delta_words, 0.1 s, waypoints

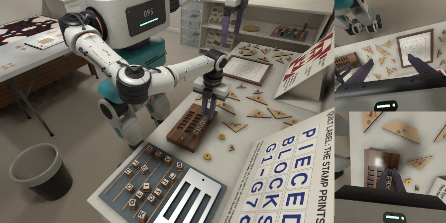R 149 563 585, 0 100 0, 85 0 -53, 18. L 286 350 904, 0 100 0, 63 0 77, 128. Base. Camera 1387, -3 67 74, 100 4 0

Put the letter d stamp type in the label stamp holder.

R left 1 up 1 away 1 tipaway 0 open 9 L right 0 B499500500
